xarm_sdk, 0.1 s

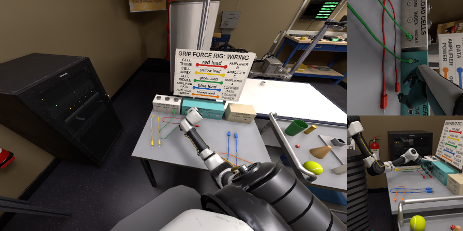R 489 -483 32, -2 -64 -76, 100 -4 0, 15, tips 15 26 124, 15 68 125, 6 44 74, -10 40 66, -22 39 60. Base. Camera 68 -45 650, 61 -35 -71, -50 -87 0
arm.set_servo_cartesian([489.4, -482.6, 32.5, 179.8, 40.1, 87.7])
arm.set_gripper_position(132)
arm.move_thumb(15.0, 26.0, 124.2)
arm.move_index(15.3, 68.1, 125.5)
arm.move_middle(6.2, 43.8, 74.0)
arm.move_ring(-10.2, 39.9, 65.9)
arm.move_little(-21.7, 38.8, 59.6)
base.move(0.0, 0.0, 0.0)

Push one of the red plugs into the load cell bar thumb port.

arm.set_servo_cartesian([489.2, -484.7, 18.4, 179.8, 40.1, 87.5])
arm.set_gripper_position(128)
arm.move_thumb(14.8, 26.0, 123.7)
arm.move_index(15.2, 66.9, 125.5)
arm.move_middle(6.1, 43.9, 74.2)
arm.move_ring(-10.2, 39.9, 66.0)
arm.move_little(-21.4, 38.8, 59.6)
